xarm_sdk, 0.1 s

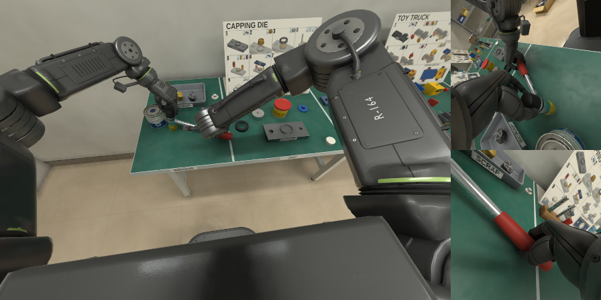R 505 -28 14, -1 0 -100, 93 -36 0, 0, tips 13 34 102, 19 47 104, 5 46 104, -9 36 46, -18 35 43. L 575 138 101, 10 11 -99, 34 93 14, 20, tips 13 -16 105, 12 -60 105, 6 -38 52, -8 -35 48, -18 -35 43. Base. Camera 125 -8 494, 54 -7 -84, -13 -99 0
right.set_servo_cartesian([505.5, -27.6, 14.2, -179.8, 0.2, 68.9])
right.set_gripper_position(3)
right.move_thumb(12.8, 33.9, 102.3)
right.move_index(19.3, 47.3, 103.9)
right.move_middle(5.1, 46.4, 103.6)
right.move_ring(-8.7, 36.2, 46.4)
right.move_little(-18.2, 34.9, 42.9)
left.set_servo_cartesian([574.5, 138.4, 100.6, 172.2, 3.1, 159.7])
left.set_gripper_position(215)
left.move_thumb(13.3, -16.1, 104.8)
left.move_index(12.1, -60.4, 105.1)
left.move_middle(5.7, -37.8, 52.3)
left.move_ring(-7.8, -34.8, 47.6)
left.move_little(-18.4, -35.0, 42.5)
base.move(0.0, 0.0, 0.0)

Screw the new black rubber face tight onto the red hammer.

right.set_servo_cartesian([505.4, -27.6, 15.1, -179.8, 0.0, 69.0])
right.set_gripper_position(0)
right.move_thumb(13.2, 44.9, 97.9)
right.move_index(18.1, 39.9, 101.3)
right.move_middle(4.8, 42.7, 101.6)
right.move_ring(-8.8, 36.2, 46.3)
right.move_little(-17.7, 34.6, 43.2)
left.set_servo_cartesian([574.5, 138.0, 100.8, 172.1, 3.1, 159.7])
left.set_gripper_position(268)
left.move_thumb(13.8, -11.6, 104.8)
left.move_index(12.2, -65.4, 105.1)
left.move_middle(5.7, -37.3, 54.3)
left.move_ring(-8.3, -34.8, 49.2)
left.move_little(-18.1, -35.0, 42.4)
base.move(0.1, 0.0, 0.0)
